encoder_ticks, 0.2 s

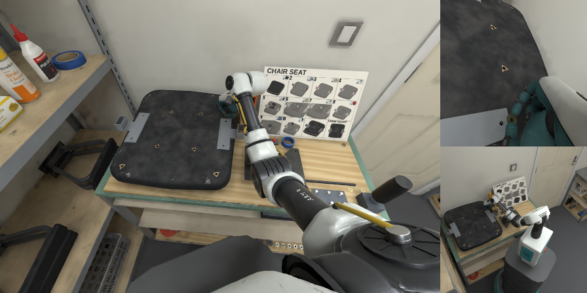R joints 43 10 72 25 -82 -26, 635 -266 134, -1 0 -100, 91 42 -1, 4, tips 18 32 107, 19 59 109, 7 44 66, -10 42 59, -22 41 53. Torso joints 381. Base. Head -20 50. Camera 74 -30 677, 59 -22 -78, -34 -94 1
2537,2164,2869,2333,1120,1751,4,18,32,107,19,59,109,7,44,66,-10,42,59,-22,41,53,381,0,0,2048,1821,2617

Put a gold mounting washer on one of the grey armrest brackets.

2542,2164,2850,2333,1138,1745,0,18,36,104,20,54,106,7,44,65,-10,42,58,-21,41,53,381,0,0,2048,1822,2617
